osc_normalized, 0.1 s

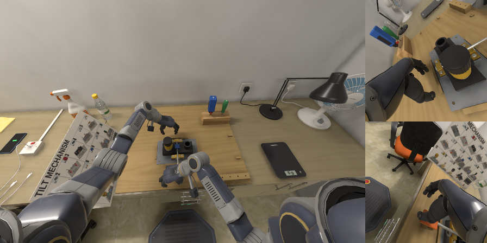R 296 31 67, 0 0 -100, 0 100 0, 50, tips 15 14 125, 24 79 125, 6 80 126, -10 40 66, -21 39 60. L 590 41 86, 0 0 -100, -9 100 0, 58, tips 15 -10 124, 24 -84 126, 6 -84 125, -10 -40 66, -22 -39 59. Base. Head -4 50. Camera 110 -5 759, 64 -5 -77, -7 -100 0

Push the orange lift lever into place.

[0.000, 0.000, 0.000, 0.000, 0.000, 0.000, -0.04, 0.000, 0.000, 0.000, 0.000, 0.000, 0.000, 0.000, 0.000, 0.000, 0.000, 0.000, 0.000, 0.000, 0.000, 0.000, 0.000, 0.000, 0.000, 0.000, 0.000, 0.000, -0.22, 0.000, 0.000, 0.000, 0.000, 0.000, 0.000, 0.000, 0.000, 0.000, 0.000, 0.000, 0.000, 0.000, 0.000, 0.000, 0.000, 0.000, 0.000, 0.000, 0.000]
